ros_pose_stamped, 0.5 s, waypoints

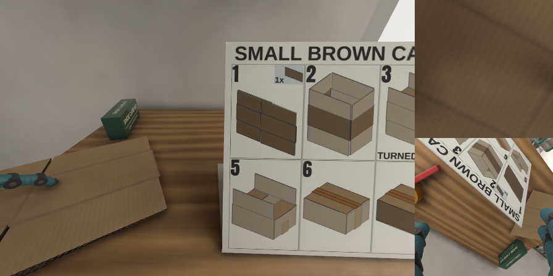R 421 -171 372, 15 12 -98, -66 75 -1, 126, tips 0 -75 146, 12 74 147, -12 74 147. L 343 381 6, 12 13 -99, 74 -67 0, 126, tips 0 103 125, 12 -103 129, -12 -101 129. Base. Head -3 32. Camera 197 -5 257, 85 -4 -53, -5 -100 0
right_pose: {position: {x: 0.4208, y: -0.1710, z: 0.3719}, orientation: {x: -0.352, y: 0.931, z: 0.030, w: 0.092}}
right_gripper: {position: 0.1261}
right_thumb: {thumb_x: 0.0000, thumb_y: -0.0749, thumb_z: 0.1456}
right_index: {index_x: 0.0115, index_y: 0.0737, index_z: 0.1467}
right_middle: {middle_x: -0.0115, middle_y: 0.0737, middle_z: 0.1467}
left_pose: {position: {x: 0.3430, y: 0.3813, z: 0.0064}, orientation: {x: -0.910, y: -0.406, z: -0.079, w: 0.034}}
left_gripper: {position: 0.1261}
left_thumb: {thumb_x: 0.0000, thumb_y: 0.1028, thumb_z: 0.1250}
left_index: {index_x: 0.0115, index_y: -0.1027, index_z: 0.1286}
left_middle: {middle_x: -0.0115, middle_y: -0.1011, middle_z: 0.1293}
base: {forward: 0.0000, left: 0.0000, turn_left: 0.000}
head: {pan: -0.052, tilt: 0.558}

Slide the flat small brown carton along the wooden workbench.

right_pose: {position: {x: 0.4214, y: -0.1702, z: 0.3714}, orientation: {x: -0.352, y: 0.931, z: 0.030, w: 0.092}}
right_index: {index_x: 0.0115, index_y: 0.0736, index_z: 0.1468}
right_middle: {middle_x: -0.0115, middle_y: 0.0736, middle_z: 0.1468}
left_pose: {position: {x: 0.3569, y: 0.4132, z: 0.0023}, orientation: {x: -0.926, y: -0.367, z: -0.079, w: 0.034}}
left_thumb: {thumb_x: 0.0000, thumb_y: 0.0984, thumb_z: 0.1282}
left_index: {index_x: 0.0115, index_y: -0.1026, index_z: 0.1280}
left_middle: {middle_x: -0.0115, middle_y: -0.1021, middle_z: 0.1283}
base: {forward: 0.0001, left: 0.0000, turn_left: 0.000}
